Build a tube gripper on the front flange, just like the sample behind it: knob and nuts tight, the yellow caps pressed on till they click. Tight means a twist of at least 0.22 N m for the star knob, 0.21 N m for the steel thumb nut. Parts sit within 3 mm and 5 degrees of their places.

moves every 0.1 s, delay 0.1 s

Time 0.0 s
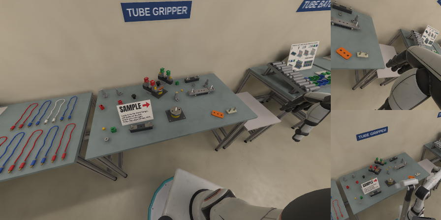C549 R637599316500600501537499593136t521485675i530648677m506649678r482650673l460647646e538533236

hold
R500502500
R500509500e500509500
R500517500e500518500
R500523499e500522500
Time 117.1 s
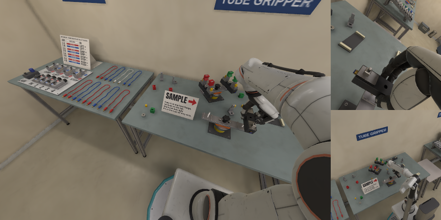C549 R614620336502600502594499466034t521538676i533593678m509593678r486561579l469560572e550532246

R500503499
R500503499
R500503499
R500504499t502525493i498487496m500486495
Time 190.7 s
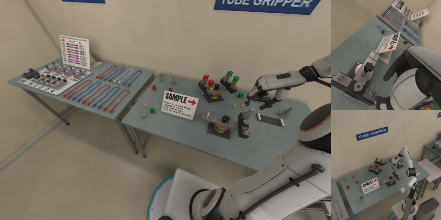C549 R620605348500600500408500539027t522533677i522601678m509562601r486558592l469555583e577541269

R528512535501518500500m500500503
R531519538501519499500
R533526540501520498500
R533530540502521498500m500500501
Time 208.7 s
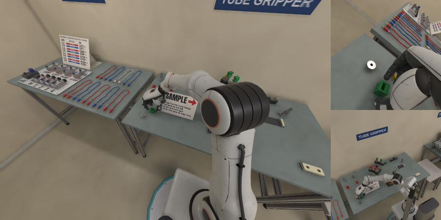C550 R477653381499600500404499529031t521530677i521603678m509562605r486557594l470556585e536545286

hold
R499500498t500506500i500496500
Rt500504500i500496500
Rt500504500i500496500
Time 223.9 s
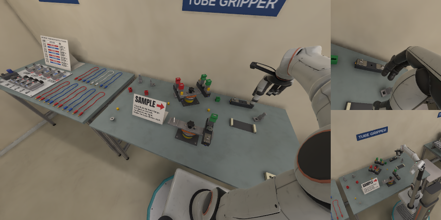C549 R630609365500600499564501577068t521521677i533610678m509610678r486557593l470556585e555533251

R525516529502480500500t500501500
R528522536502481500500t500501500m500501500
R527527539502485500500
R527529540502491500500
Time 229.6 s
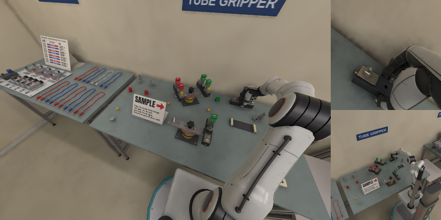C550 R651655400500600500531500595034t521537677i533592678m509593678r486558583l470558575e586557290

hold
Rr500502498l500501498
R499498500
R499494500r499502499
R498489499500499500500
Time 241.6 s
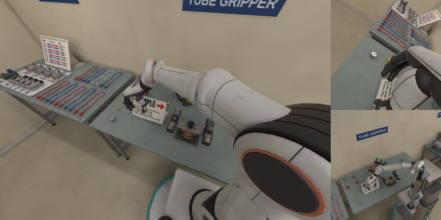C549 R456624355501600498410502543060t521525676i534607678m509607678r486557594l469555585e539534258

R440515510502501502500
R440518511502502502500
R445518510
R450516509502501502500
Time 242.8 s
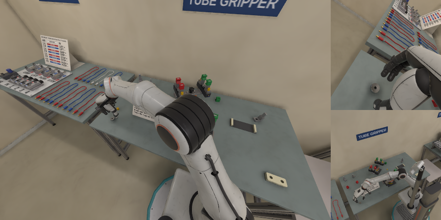C550 R411644362500600500412500547060t521525676i534607678m509607678r486557594l469555585e511550280

hold
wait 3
Rt500499501i499502501m500499499
Rt500491502i497512502m499486493
Rt500478502i494524502m498468472
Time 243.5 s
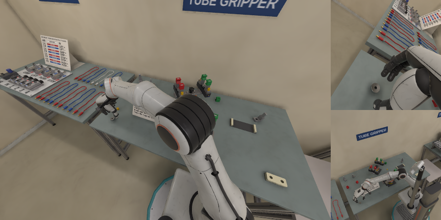C549 R411645362499600500412499547062t521524677i533609679m509606677r486557594l469555585e511550280

Rt501471500i491533498m499460446
Rt500471497i492522497m502473440
Rt500481496i494515496m502489467
Rt500490498m501499486
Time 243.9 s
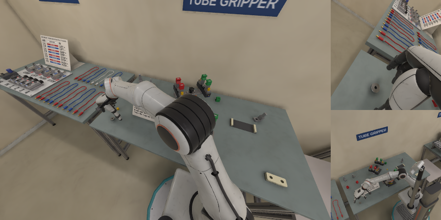C549 R411645362499600500412499547091t521490677i523643678m508562613r486557594l469555585e511550280

Rm500501495
Rm500501496
hold
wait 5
R498502499t500506502i500495502
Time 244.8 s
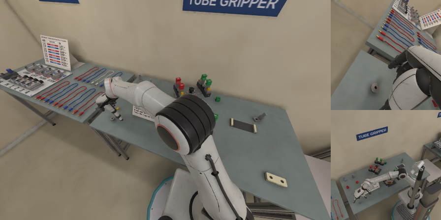C549 R411645362499600500412499547100t521484675i521648676m509562606r486557594l469555585e511550280

R494507500t500512502i500486502
R493513500t500516501i500482502
R494516501501500500500i500488500
R497517500t500509499i500491499
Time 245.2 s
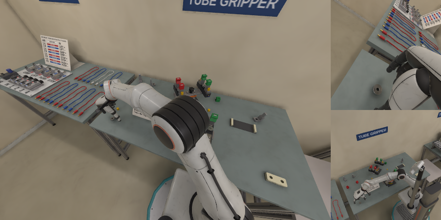C550 R409649363500600500412500547076t522499677i521631678m509562606r486557594l469555585e509552281

R499515498t500510500i500490500
R500511498t500513500i500488500
R500507499t500512500i500487500
R501504499t500511500i500488500
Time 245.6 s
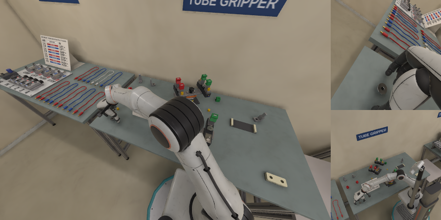C549 R408655363500600500412499547056t522513677i521618678m509562606r486557594l469555585e507554283

Rt500510500i500488500
Rt500510500i500495500
Rt500509500i500495500
Rt500504499i500492499m500500498r500500499l501501499
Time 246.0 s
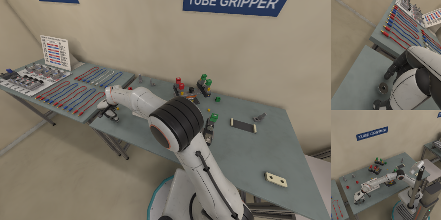C549 R408656363500600501412499547037t522525677i521606678m509562606r486557594l469555585e507554283

Rt500499500i500498500m500500499r500500499l501500500
Rt500503500i500498500r499500500
R501497499i500497500m500500501r500500501
R501496498t500505500
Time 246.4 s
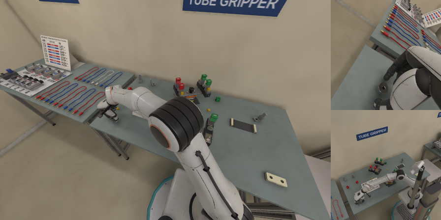C549 R408656363500600501412499547033t521528676i522602678m509562604r486557594l470555585e507554283

Rt500504500i500496500
R501498499t500504500i500496500
Rt500504500
Rt500504500i500496500
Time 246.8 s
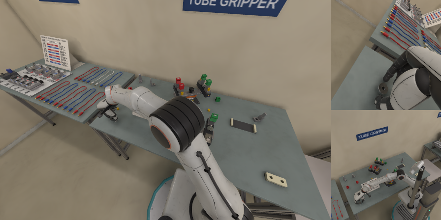C549 R408655362500600501412499547024t522534676i522597678m509562605r486557594l470555585e507554282

Rt499504500i499496500
Rt499504500i499496500
Rt500504500i500495500
Rt500504500i500495500
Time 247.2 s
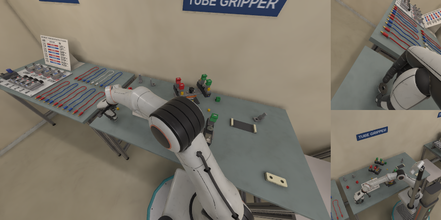C549 R408655362500600501412499547016t521539676i521592678m509562605r486557594l470555585e508554282

Rt500504500i500495500
Rt500502499i500497499r500500499
Rt501507498i501492497m500500497r500500496l500501497
Rt501513497i502487496m500499495l501500496
Rm500500495r500500496l501501496
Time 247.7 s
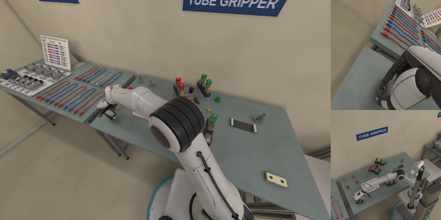C550 R408655362500600501412499547013t521541676i522589678m509562605r486557593l470555584e508554282

Rt501514497i502488497m500500495r500500496l501501496
Rm500500496r500500496l501501496
Rt501513497m500500496r500501496l500501497
Rm500500496r500501496l500501497
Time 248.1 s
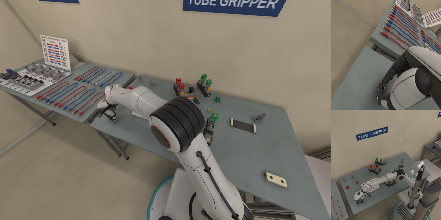C549 R408655362500600501412499547011t521542676i522588678m509562598r486557587l470557578e508554282

Rm500500496r499501496l500501497
Rm500500496r499501496l500501497
Rm500500496l500501497
Rm500501497r500502498l500501498
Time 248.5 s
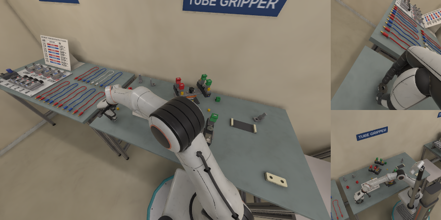C550 R408655362500600501412499547011t521543676i522588678m510562593r486558582l469558574e508554282

hold
R501495500m500502499r500502499
R502490500
R507483499
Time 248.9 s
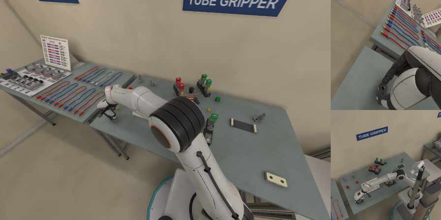C550 R408655362500600500412499547012t521543676i522588678m510563590r486560580l469559573e508554282

R513478498
R524473496500499500500
R534472493
R544472491500499500500
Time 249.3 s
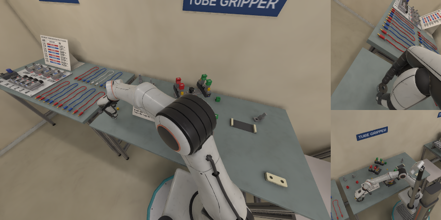C550 R414646361499600501412499547012t521543676i522589678m510564589r486560580l469559572e513549279

R550474489
R555477489499498499500
R557478489
R556479489498498499500
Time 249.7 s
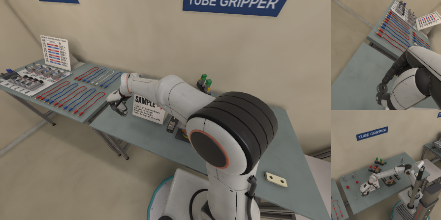C549 R432636358498600502411498546012t521543676i522589678m510564589r486560580l469559572e528539268

R557478488
R558478489499498498500
R557480490499498498500
R559481490
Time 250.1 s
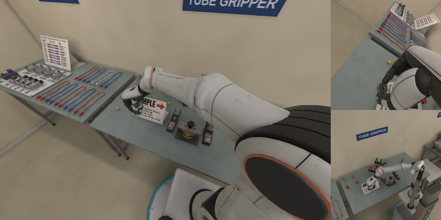C549 R456627353498600502410497543012t521543676i522589678m510564589r486560580l469559572e541533255

R561482489498498498500
R561484489
R560486490498498498500
R554489491
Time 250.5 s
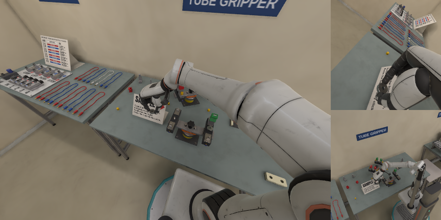C549 R482619349498600502409497541012t521543676i522589678m510564589r486560580l469559572e548532242

R549493493498499498500
R542498494498499498500
R535503495
R526508496499499498500
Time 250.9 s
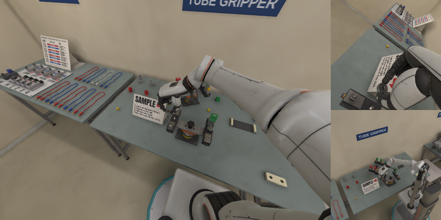C549 R507615345498600501408497539012t521543676i522589678m510564589r486560580l469559572e549532235

R517511497
R509511499
R503508500
R501504499499500499500
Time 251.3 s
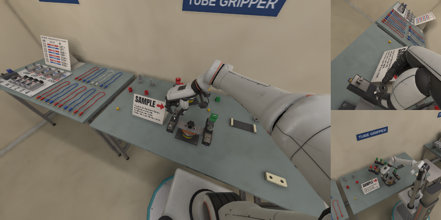C549 R515619344499600501408498539012t521543676i522589678m510564589r486560580l469559572e549532235

hold
hold
R501500500
R501501500
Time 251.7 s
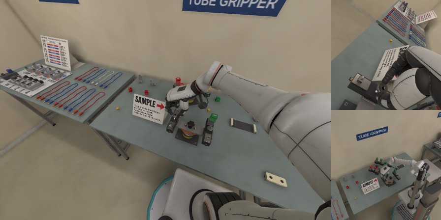C549 R515620344500600500408500539012t521543676i522589678m510564589r486560580l469559572e549532236

R501502500
R501502500
R501502500
R501503500
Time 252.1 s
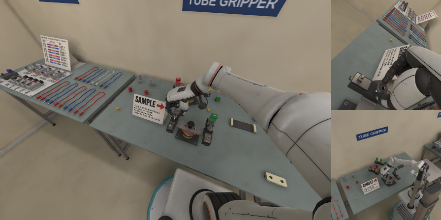C549 R515621344500600500408500539012t521543676i522589678m510564589r486560580l469559572e549532236

R501504500
R501504499
R501505499t501512497i502488497r499501499
R501505499501500500500
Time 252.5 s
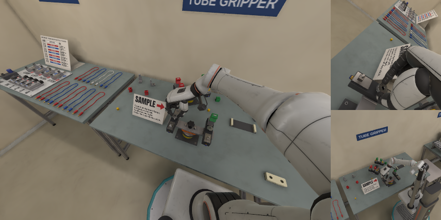C549 R515623345499600500408500539011t522544676i522587678m510564589r486561580l469559572e549532237

R501505499i502486496
R501499499500500500500
hold
R501500500
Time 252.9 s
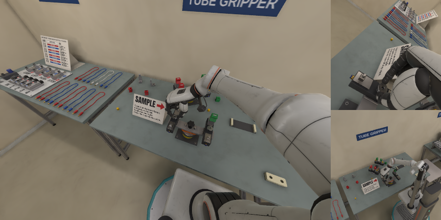C549 R515624344499600500408499539011t522544676i522589678m510564589r485561579l469559572e549532237

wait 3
R501499500t501511497i502487496
R501499499t500505499i500494499
Rt500499500i500501500
hold
R501499500t500498500i500501500
Rt500498500i500501500
R502500500500500498500t500496500i500503500
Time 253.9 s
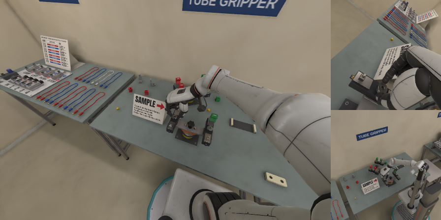C549 R515624344499600500408500539014t522542677i522591679m510564589r485561579l469559572e549532237

R504501498499500497500t500491500i500510499m500497505r501497504l501498505
R505501497498500496500t500487500i499516499m500499505r500498504l500498504
R506501498498500496500t500490500m499498511r500497509l501498508
Rt500495500i500505500m499499510r500499506
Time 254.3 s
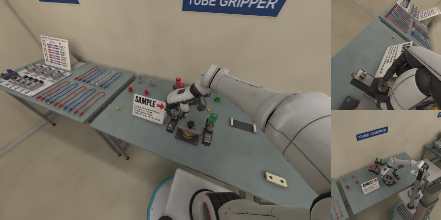C549 R516625344504600498408504539028t522533677i522601678m510562593r486559583l469557576e549532237

Ri500499500m499500508l500500504
Rm500501504r500500503l500500503
Ri500498500r500500503
R502499500i500499500r500500503
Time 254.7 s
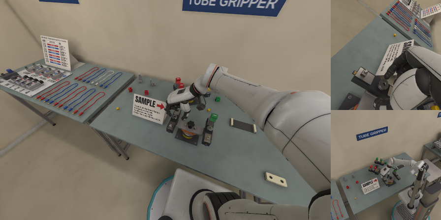C549 R517625344506600497408506539035t522528677i522606678m509562604r486558589l469556582e549532238

R510500503m500500501r500500503l501499501
R517500506r500499502
R520500506
R519501502i500497500
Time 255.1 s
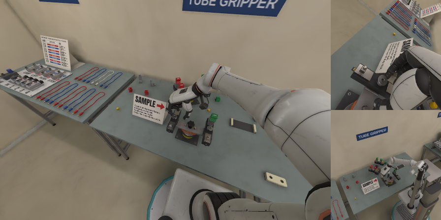C549 R521625345505600498408506539036t522528677i521608678m509562605r486557593l470555584e549532239

R516501495i500496500
R512500488
R506499483
R499499480i501496500
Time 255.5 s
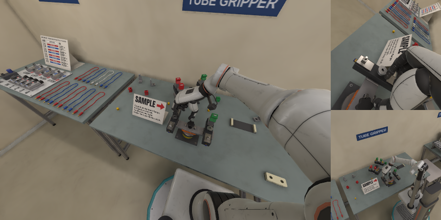C550 R528625344505600498408505539035t522528677i521607678m509562605r486557593l470555584e548532238

R491500479
R485501481
R483502489i501507501
R483502497i500510501
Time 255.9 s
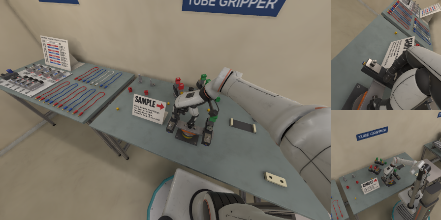C549 R525625337505600498408505540030t522528677i522596677m509562605r486557593l470555584e548532230

R485501505i499512501
R488499511i499512501
R494499517i498510501
R500499520501500500500i498507500
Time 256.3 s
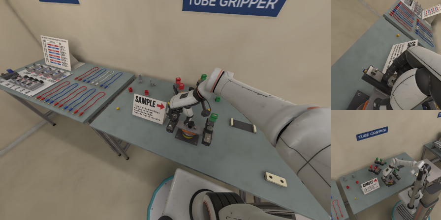C549 R519625338506600497408506538034t522528677i523604678m509562605r486557593l470555584e549532232

R507499519i498502500
R512498515i499499500
R516498508i500496500
R516499502i501495500
